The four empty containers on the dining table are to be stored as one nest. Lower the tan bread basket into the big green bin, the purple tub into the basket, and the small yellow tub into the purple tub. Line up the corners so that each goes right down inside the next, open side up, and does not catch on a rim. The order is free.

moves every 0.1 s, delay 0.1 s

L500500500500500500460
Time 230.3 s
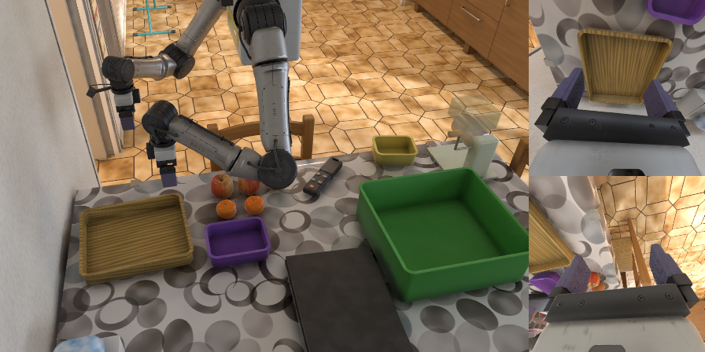C540 R391718584500600500480500598094e422700654 L434716513500600500520500402094e509699496

L493501500500500500460e494498496
L483503500500499500460e484494491
L470506501e472489486
L459508504500499500500e462485483
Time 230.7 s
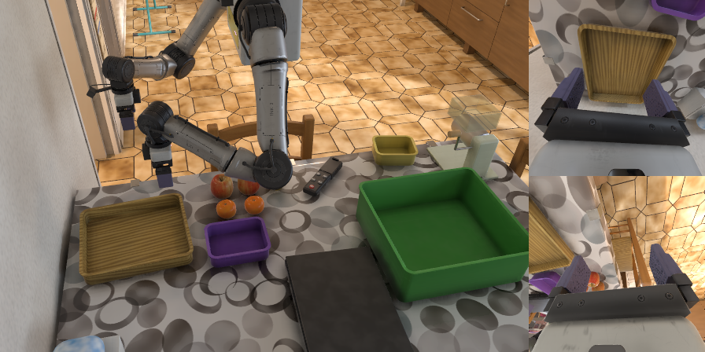C540 R391718584500600500480500598094e422700654 L428718513500600500521500402086e503697493

L453510508500498500462e455484485
L452512512e453486490
L455516518500498501500e456495502
L459519525501498501500e460506517
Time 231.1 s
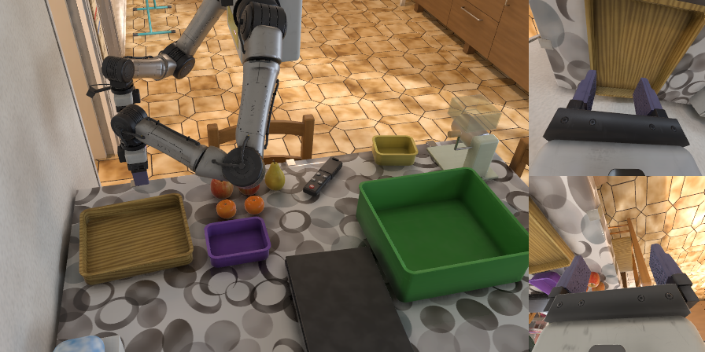C540 R391718584500600500480500598094e422701654 L409723517500600499523499403054e484692490

L466527528501498501500
L473536526500498500500
L482542519500498500500
L490543511
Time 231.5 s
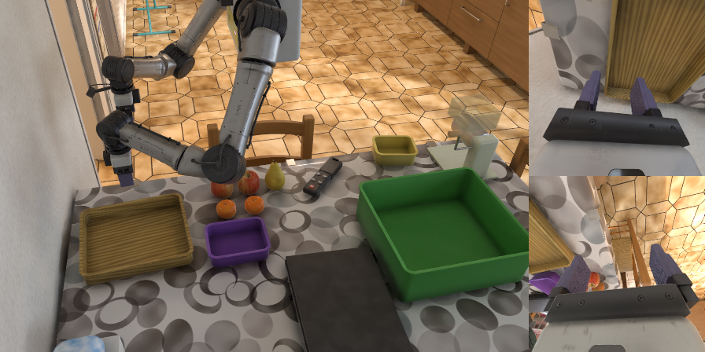C540 R391718584500600500480500598094e422700654 L397736527501600500526500404048e474698500

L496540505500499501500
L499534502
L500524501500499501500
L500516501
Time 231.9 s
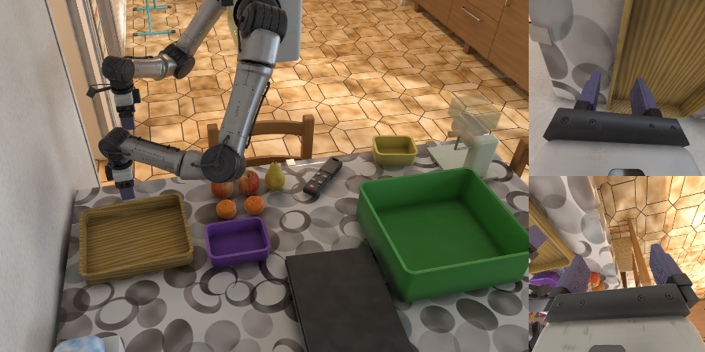C540 R391718584500600500480500598094e422700654 L396750529500600500528500404048e474701504

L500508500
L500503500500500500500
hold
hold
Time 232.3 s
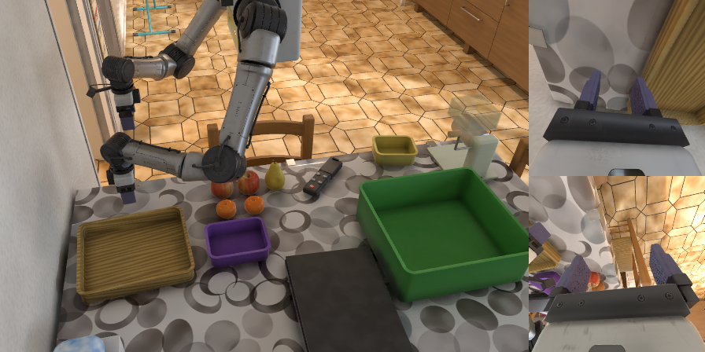C540 R391718584500600500480500598094e422700654 L396752528500600500528500404048e475701505

hold
L500500499
L501501492
L503501483
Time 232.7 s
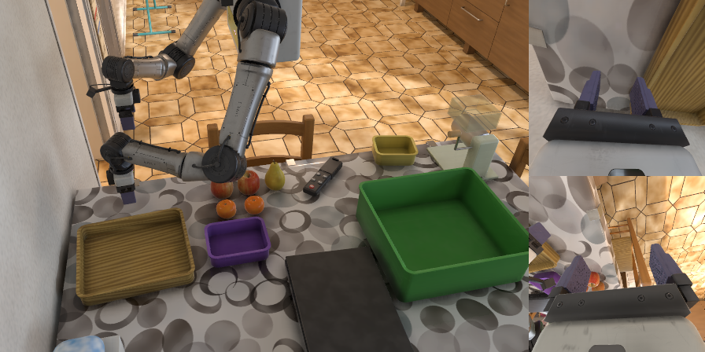C540 R391718584500600500480500598094e422700654 L396752528500600500528500404048e475701504

L505502474
L506502469
L505502472
L504501477
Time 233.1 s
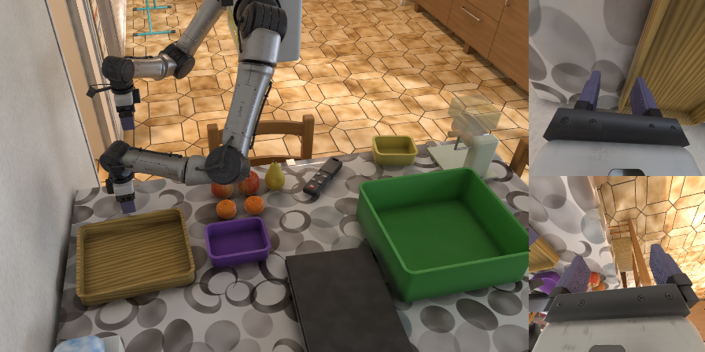C540 R391718584500600500480500598094e422700654 L399753516500600500528500404048e478699499

L503501485
L502501490
hold
L500500499
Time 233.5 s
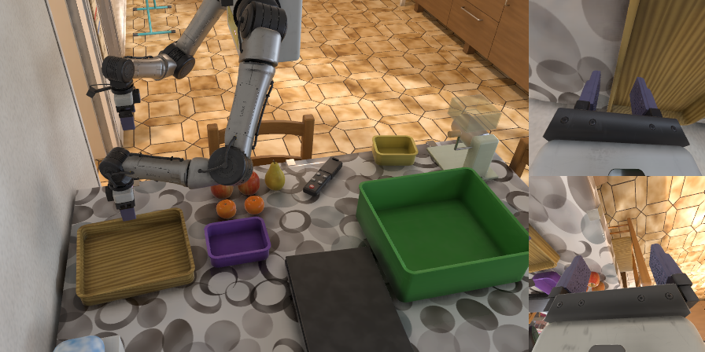C540 R391718584500600500480500598094e422700654 L399753512500600500528500404048e479698498

hold
hold
L500508499
L500517499500500500482
L500525500
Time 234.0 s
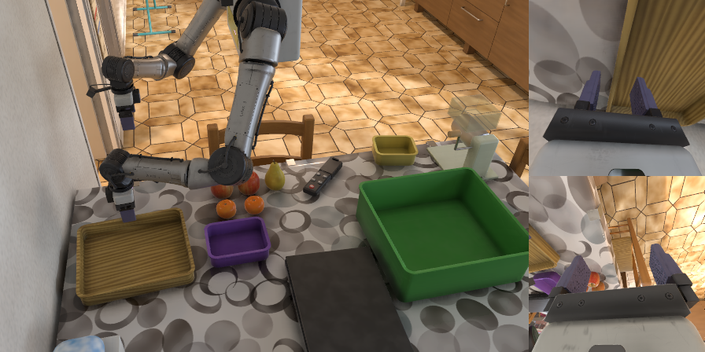C540 R391718584500600500480500598094e422700654 L399757511500600500528500404048e479698498

L500527500500500500472
L500525500
L500519500
L500510500
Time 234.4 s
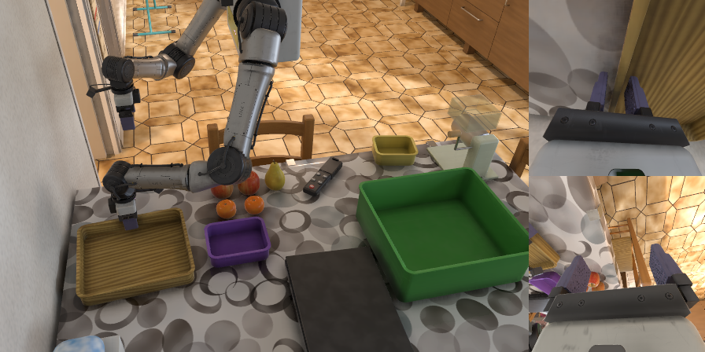C540 R391718584500600500480500598094e422700654 L399766512500600500528500404021e478700502

hold
hold
L500500500500500499480
hold
L500500500500500500500
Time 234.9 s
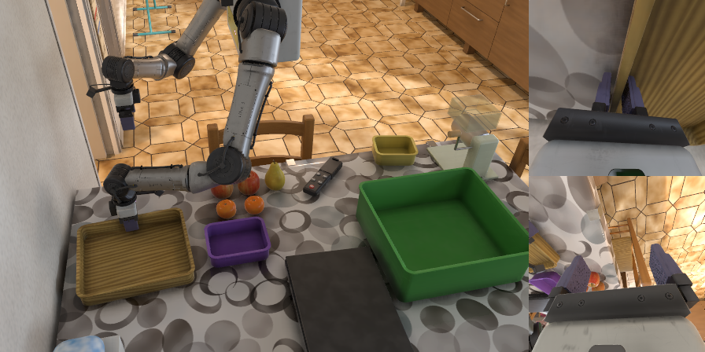C540 R391718584500600500480500598094e422700654 L399767511501600500528500404020e478701502

hold
hold
hold
hold
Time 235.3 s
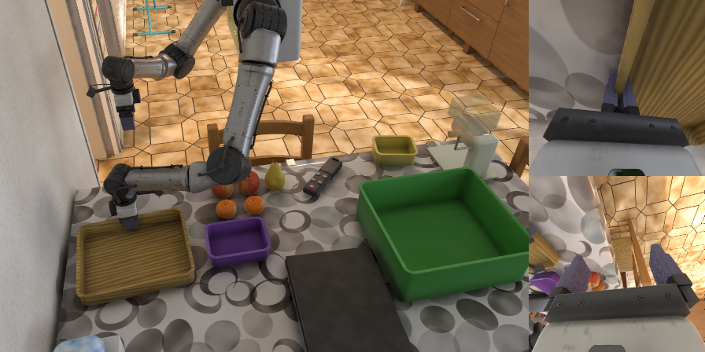C540 R391718584500600500480500598094e422700654 L399767511500600500528500404004e478701502

hold
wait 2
L500490500
L500479500
L500464498
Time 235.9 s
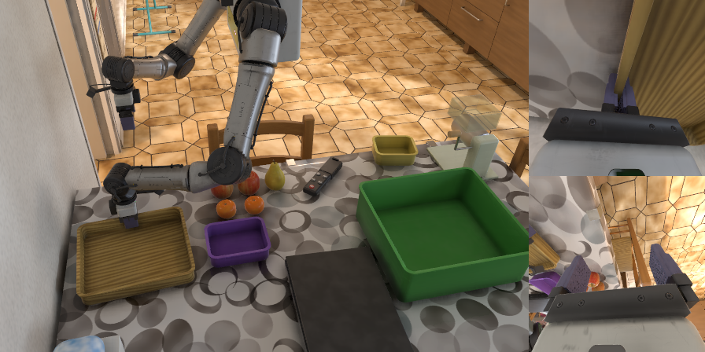C540 R391718584500600500480500598094e422700654 L400764512500600501528501404004e479700501

L499453498
L499446499
L499444499
L499445499
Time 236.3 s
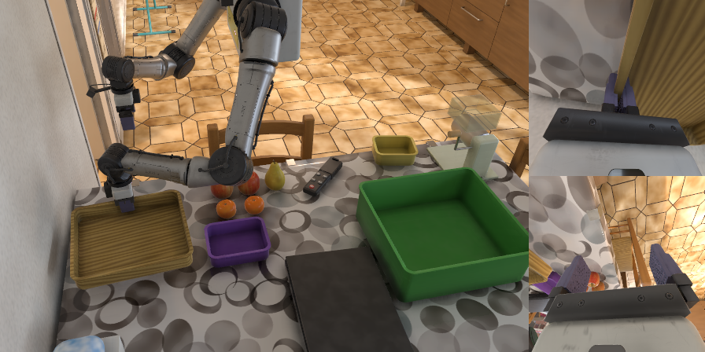C540 R391718584500600500480500598094e422700654 L400744512500600501528501404004e480696495

L499448499e494485485
L499458499
L499468499
L500482499
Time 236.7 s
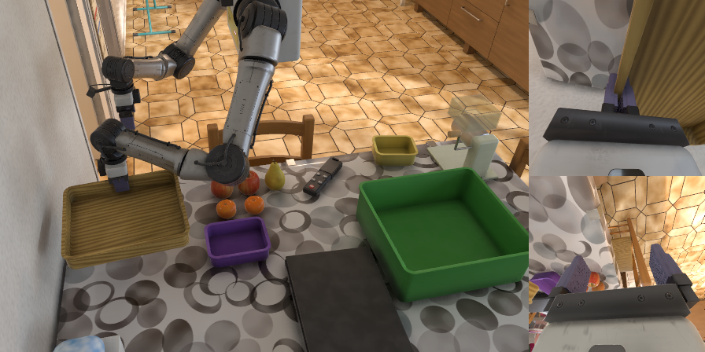C540 R391718584500600500480500598094e422701654 L399726511500600501528501404004e478691490

hold
hold
L500499500498500500500
hold
hold
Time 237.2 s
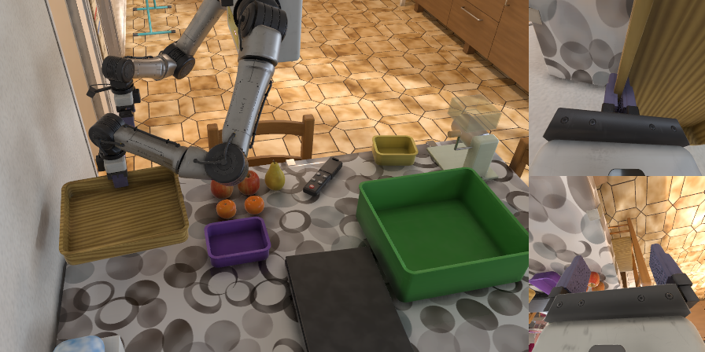C540 R391718584500600500480500598094e422701654 L399725512500600501528501404004e478690490

L500499499498500499500
B500500504
B500500510
B500500518
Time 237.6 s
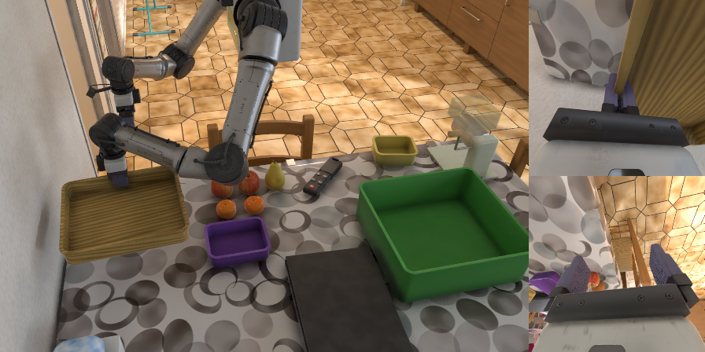C540 R391718583500600500479500598094e421701653 L401725511500600501529501404004e479690490

B500500525
B500500533
B500500540
B500500547
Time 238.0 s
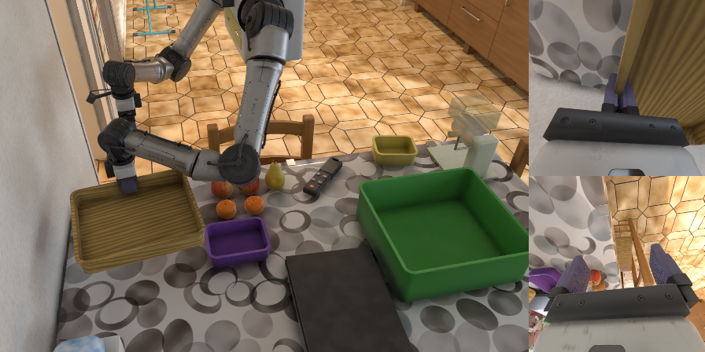C540 R394718573500600500471500596094e418701646 L410725502500600501537501407004e490690489

L500499499498500499500 B500500554
B500500560
B500500565
B500500570
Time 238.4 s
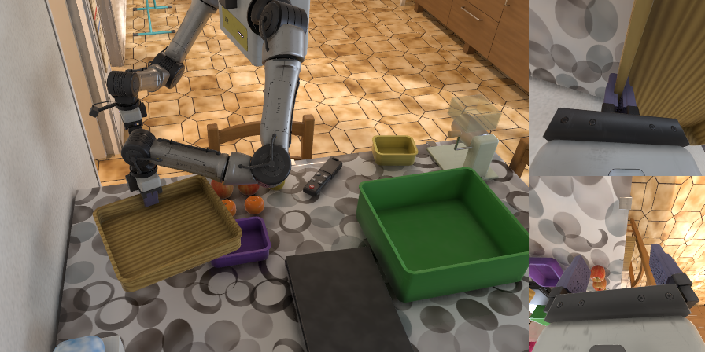C540 R402718557500600500455500589094e414701632 L430725489500600500552500415004e511690489

B500500574
B500500579
L501499500498500499500 B500500583
B500500585
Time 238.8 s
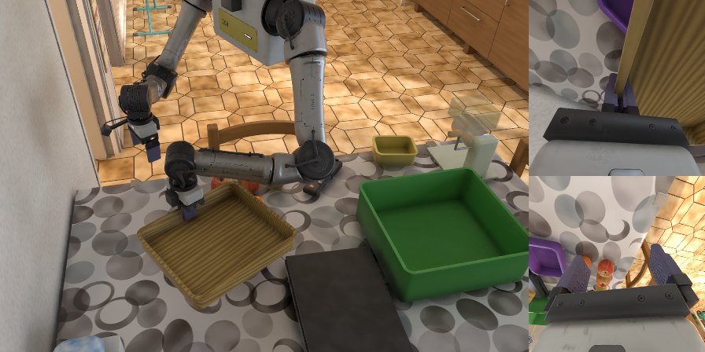C540 R417718537500600500436500577094e412701613 L459725477500600500570500428004e538690495

B500500587
B500500588
L500499499499501499500 B500500589
B500500590
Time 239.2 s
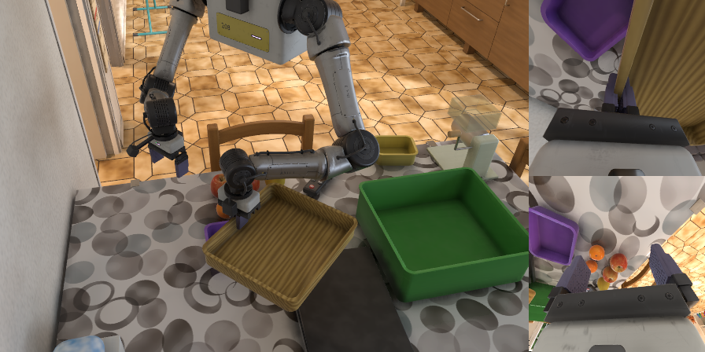C540 R439718519500600500419500559094e415701592 L494725471500600500585500448004e567690508

B500500589
B500500588
L500499500499500499500 B500500586
B500500584
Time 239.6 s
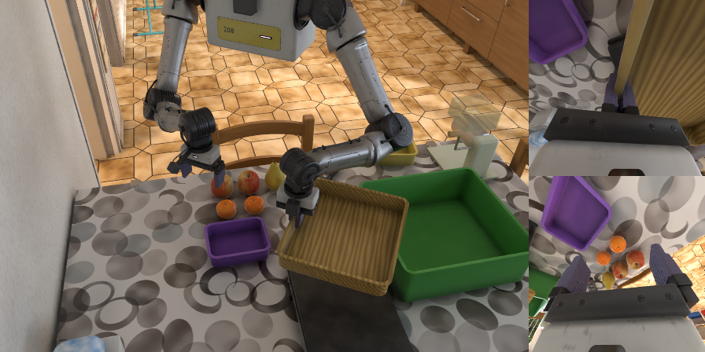C540 R465718507500600500407500537094e424701572 L530725475500600499595500470004e591690529

B500500580
B500500576
B500500571
B500500567
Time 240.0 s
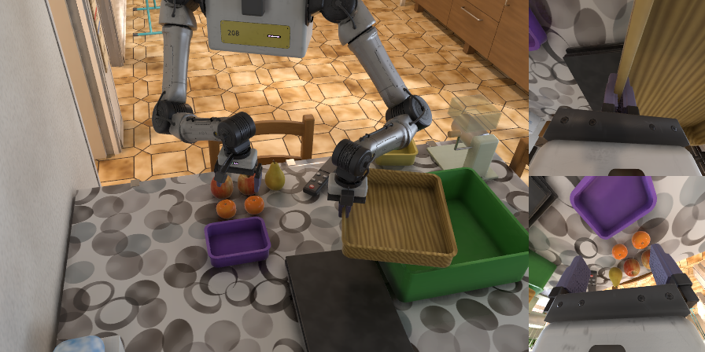C540 R489718502500600500401500516094e435701556 L560725485499600499600500492004e608690551

B500500562
B500500556
B500500549
B500500542
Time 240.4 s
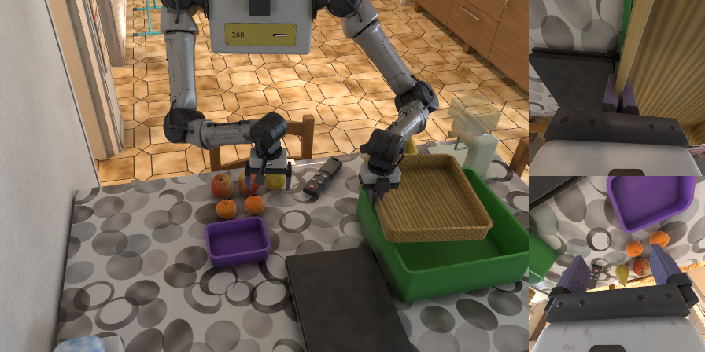C540 R507718502500600500400500500094e445701547 L580725497500600499600500508004e617690570

B500500536
B500500529
B500500521
B500500513
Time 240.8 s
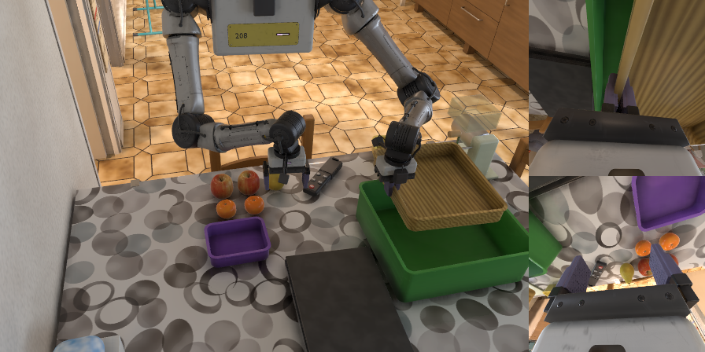C540 R517718504500600500400500491094e451701542 L590725504500600499599500517004e620690580

L500499500501500498500
hold
L500499499
hold
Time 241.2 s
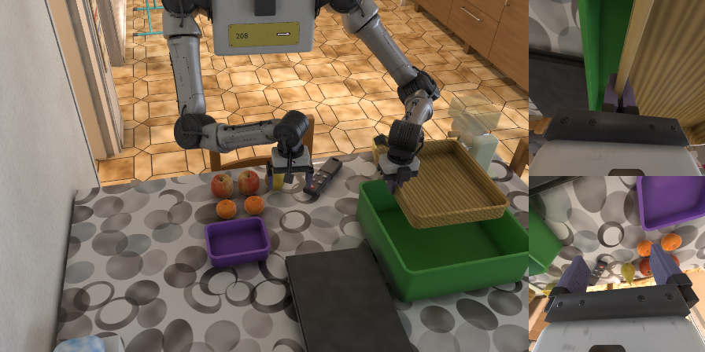C540 R518718504500600500401500490094e452701542 L591725505500600500598500518004e620690581

hold
hold
L503499501500504498500
L506499503500509498500
L511498505501513499500
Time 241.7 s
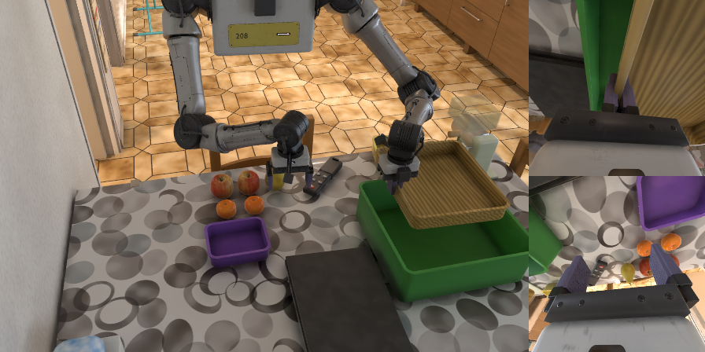C540 R518718504500600500401500490094e452701542 L592725506500600499599500512004e621689581

L514498506501516499500
L515498507501517498500
L514499507500518498500
L514499507500518498500
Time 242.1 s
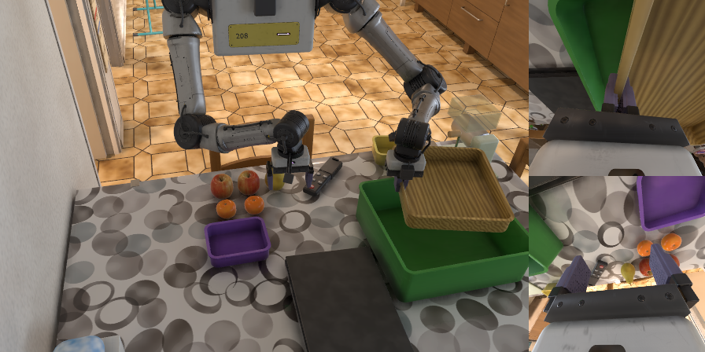C540 R518718504500600500401500490094e452701542 L597725508500600500599500487004e626685584

L515499507500518498500
L515498507500518498500
L515498507500518498500
L515498507500518498500
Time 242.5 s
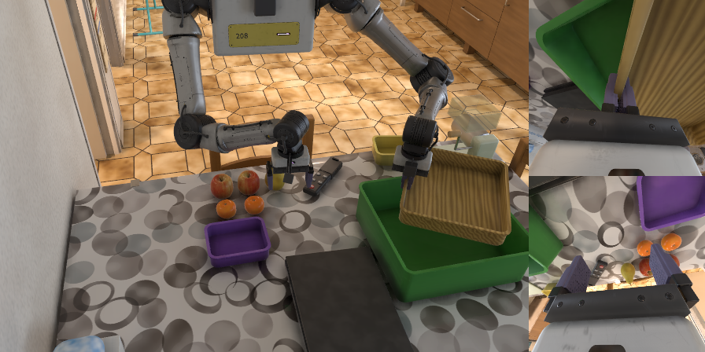C540 R518718504500600500401500490094e452701542 L603725511500600500592500460004e631681588

L515499507499518498500
L515499507499519498500
L515498507499519498500
L515498507499518499500
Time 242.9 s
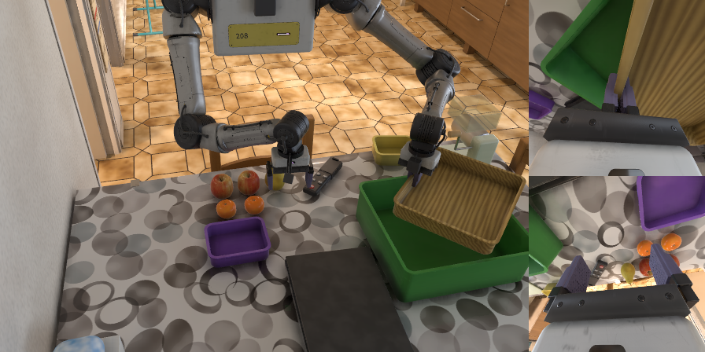C540 R518718504500600500401500490094e452701542 L609725514501600500577500436004e636675591

L515498507499518499500
L516499507499518498500
L515499506499518498500
L514500506499518499500
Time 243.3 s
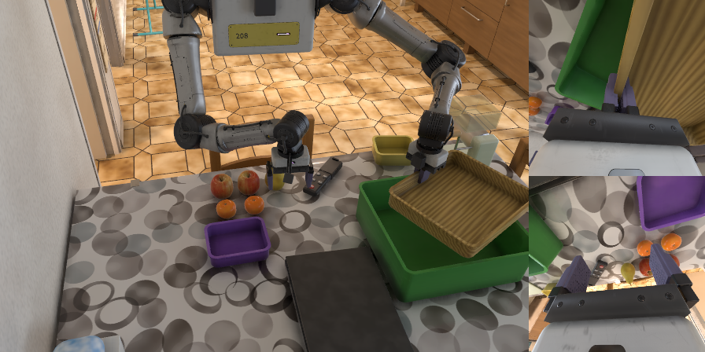C540 R518718504500600500401500490094e452701542 L614725517500600500557500418004e639670595

L514502506499518499500
L513505506499517499500
L511507505499516499500
L506507502498514499500
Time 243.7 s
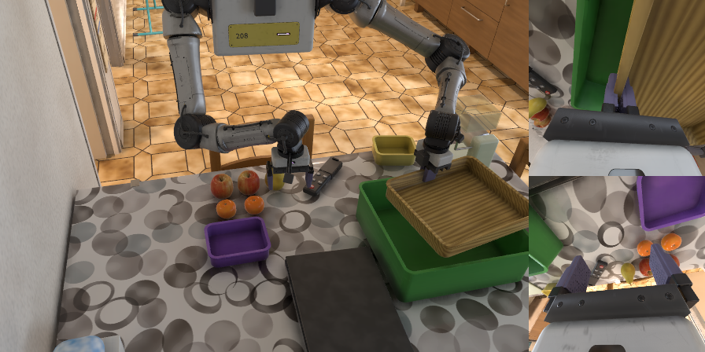C540 R518718504500600500401500490094e452701542 L619727520500600501534500406004e642667597

L504506501498511499500
L502504500498507499500
L501503500498504500500
L500501499498502500500
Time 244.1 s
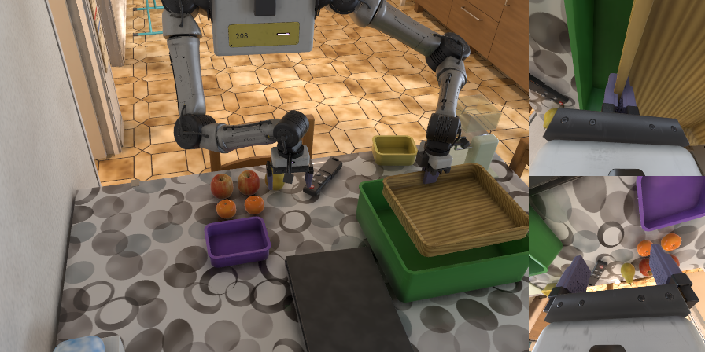C540 R518718504500600500401500490094e452701542 L620730520500600500522500403004e642667598

hold
hold
hold
L501498499498501500500
L501504498
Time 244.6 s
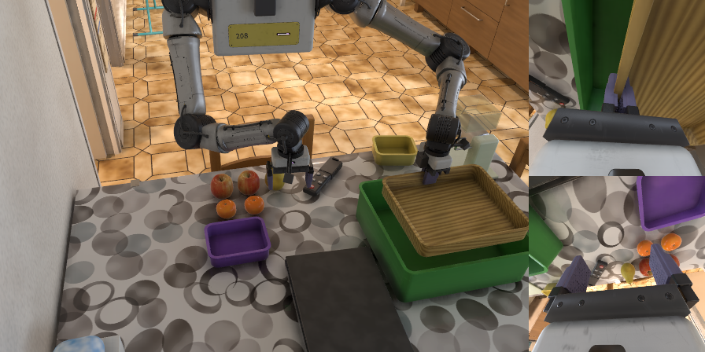C540 R518718504500600500401500490094e452701542 L620730520500600500521500402004e642667598

L501515497
L500529497
L500542498499500500500
L500550500499501500500
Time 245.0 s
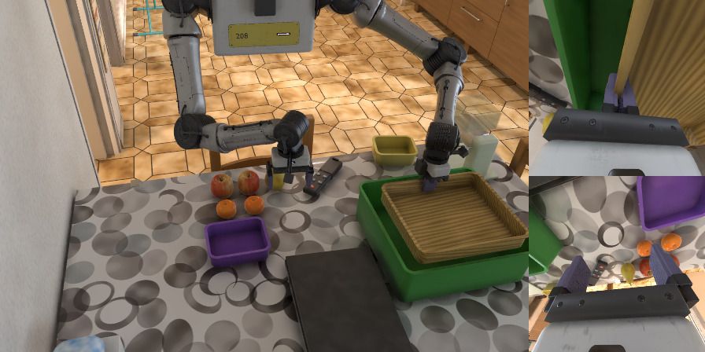C540 R518718504500600500401500490094e452701542 L621741519500600500521500402004e639672596

L500552500
L500547500
L501538499498500499500
L501528499
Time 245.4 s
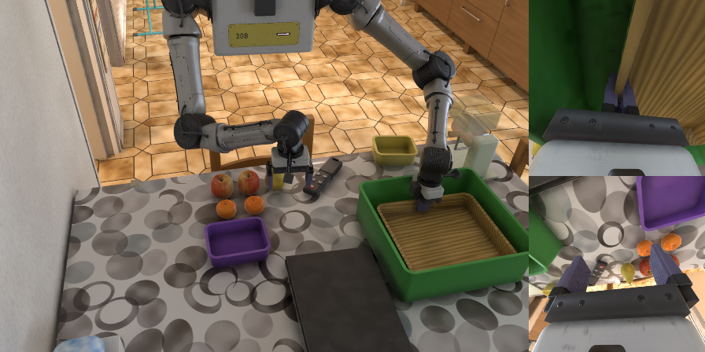C540 R518718504500600500401500490094e452701542 L620760520499600500520501402004e632682594

L501519499
L501512499500500500520
hold
L500501500
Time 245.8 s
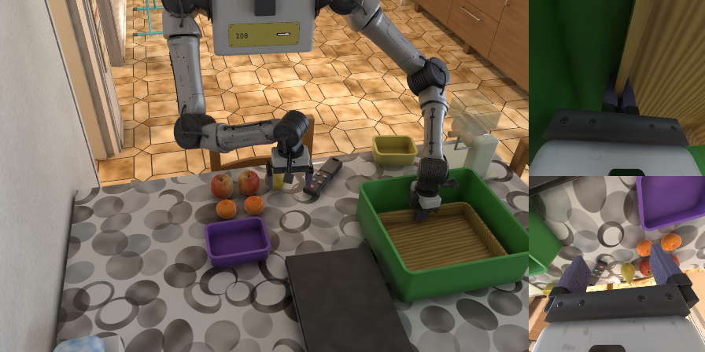C540 R518718504500600500401500490094e452701542 L621766519500600500520500402004e629685592

L499500501
hold
hold
L500500500500500500500
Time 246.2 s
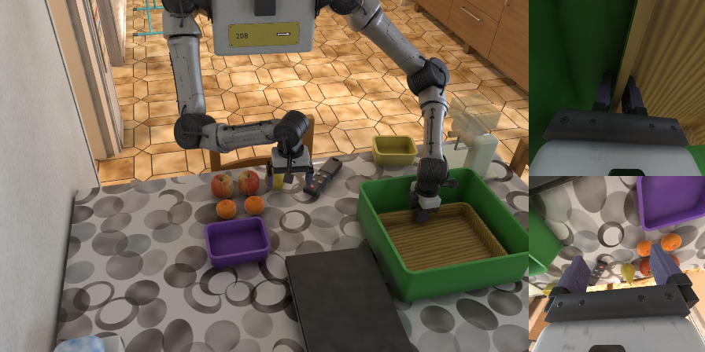C540 R518718504500600500401500490094e452701542 L621766519500600500520500402024e629685593

hold
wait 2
R489502497500500500460e487498495 L500489500
R477504494500499500460e471495490 L500477500
R462506489500498500460e454489485 L500462499
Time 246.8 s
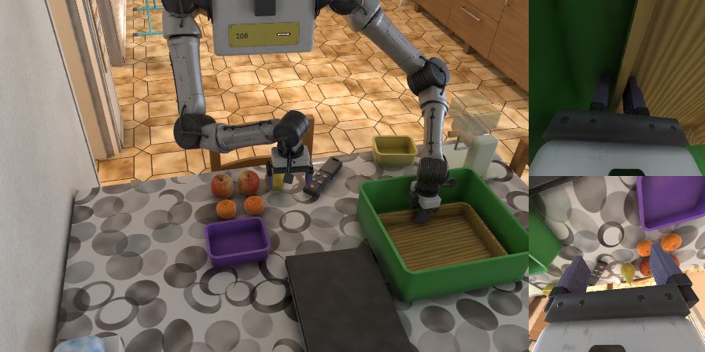C540 R516719503500600500400500490093e446700540 L621763520500600500520500402024e631682593

R455508487500498500460e444483482 L499454500
R449510485500498500468e438477482 L501448501
R448510485500498500500e439474485 L501448503500500500540
R447509485500498500500e446479495 L503447507500500500540
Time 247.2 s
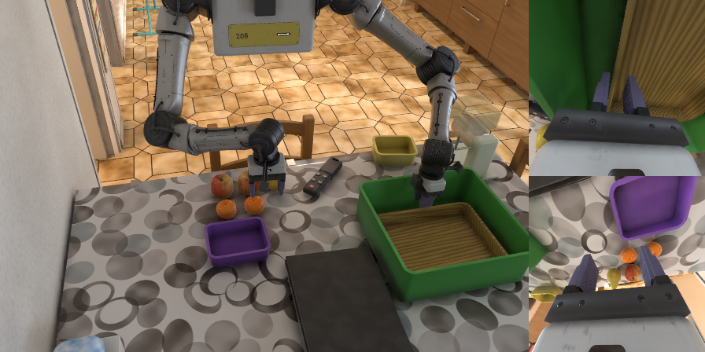C540 R497722498500600499401500487057e422691533 L621744520500600500520500402024e639673597

R447509486501498500500e454487505 L505449513500500500540
R447510486501498500500e459491510 L508451521500500500540
R449512486500498500500 L510455527501500501540
R453520487500498500500 L511458532501500501540
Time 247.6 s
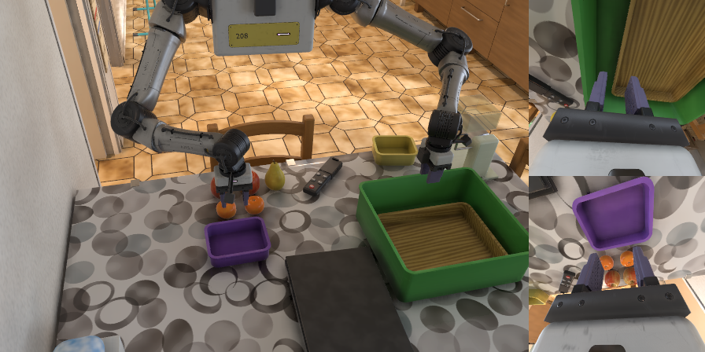C540 R475726492500600500401500484048e405687536 L623724526501600499520499402040e647657604

R460529489500498500500 L512460536501500500536
R474539493500498500500 L512462538500500500500
R486543497500498500500 L511464539
R496540499 L509465539
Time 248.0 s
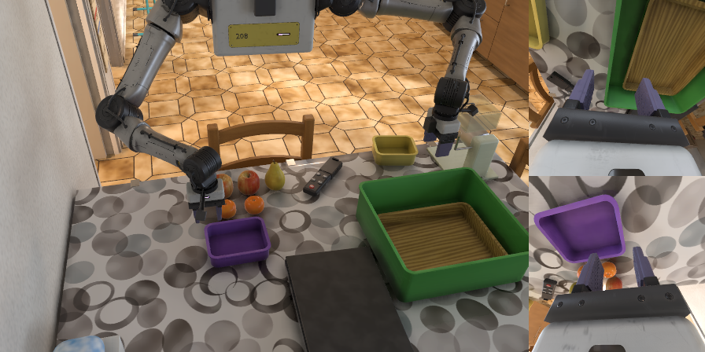C540 R461739488500600500402500481048e399688541 L627708540500600499520499402075e652626613

R499532500499499500500 L506467538
R500521500499499500500 L504473531
R499513500 L502481523
R500506499 L501490512
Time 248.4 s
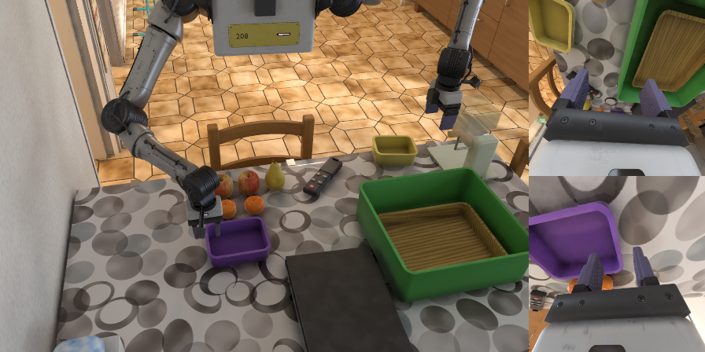C540 R461751488500600500402500479048e402691543 L630696554500600499520499402080e647598617

hold
R500500500
hold
R500501500
R501508500
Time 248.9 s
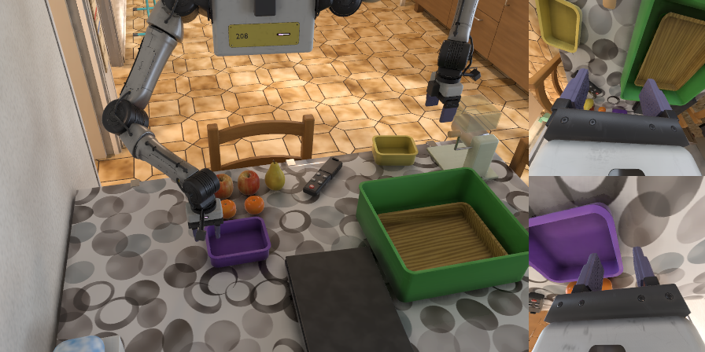C540 R460752488500600500402500479048e402691543 L630694556500600500520500402080e647596618

R501517501500500500482
R501525502
R501528501500500501472
R500526500
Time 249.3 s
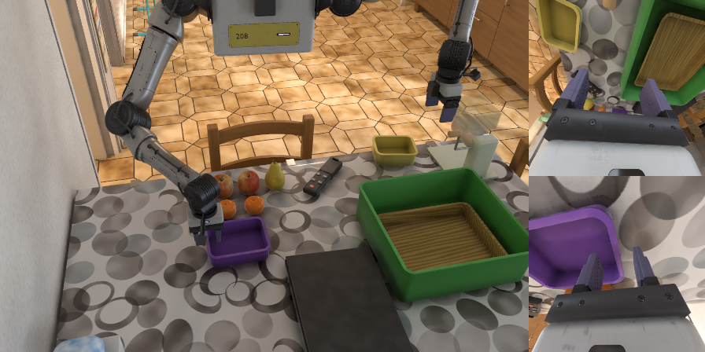C540 R461759488500600500402500479048e405694544 L630694556500600500520500402080e647596618

R500519500500500500500
R499510500
hold
hold
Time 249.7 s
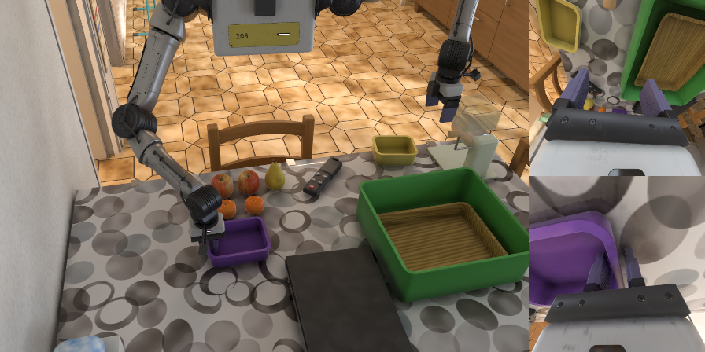C540 R461766488500600500402500479020e407695545 L630694556500600500520500402080e647596618

R501500500500500500480
R500500500
hold
hold
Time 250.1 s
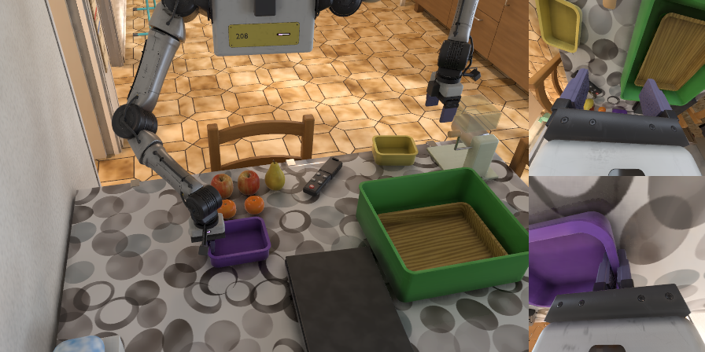C540 R461766488500600500402500479004e407695545 L630694556500600500520500402080e647596618

hold
hold
R500490500
R500478500e491491496
R500464499 L500500500
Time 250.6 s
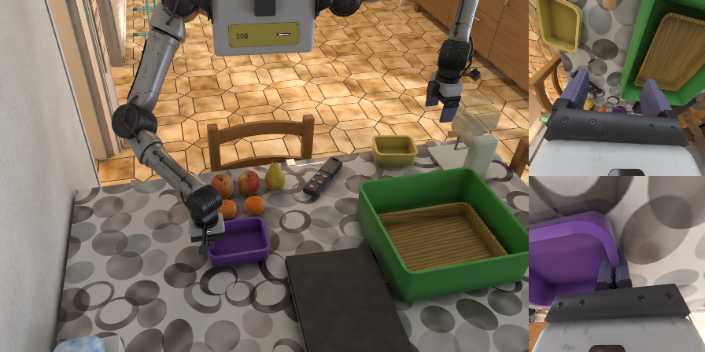C540 R461764488499600500402499479004e406694544 L630694556500600500520500402080e647596618

R499455498
R500448500
R500445500
R501446500
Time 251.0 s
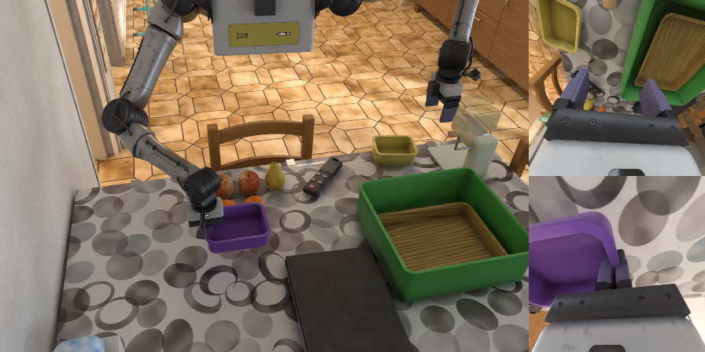C540 R461745488499600500402499479004e400688542 L630694556500600500520500402080e647596618

R501449499
R501458499
R500469500
R500484501
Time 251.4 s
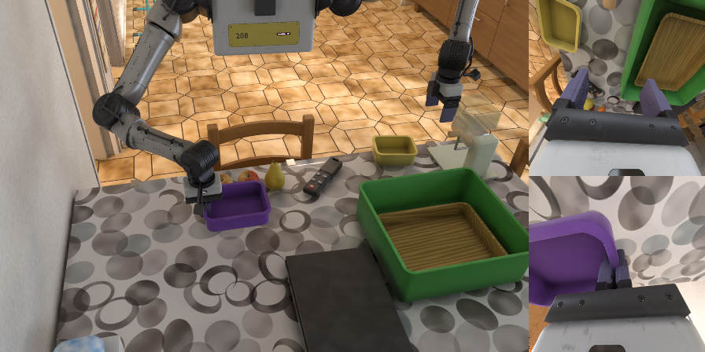C540 R461726488499600500402499479004e397683539 L630694556500600500520500402080e647596618

R500494500
hold
R501499499500500499500
hold
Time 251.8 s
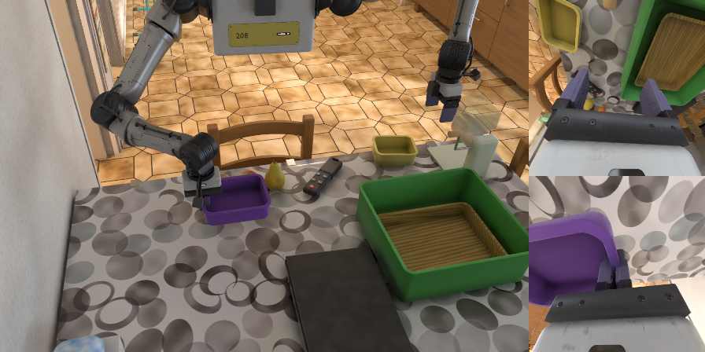C540 R461724488499600500402499479004e397683538 L630694556500600500520500402080e647596618

R500500500 B500500504
B500500511
B500500520
B500500529
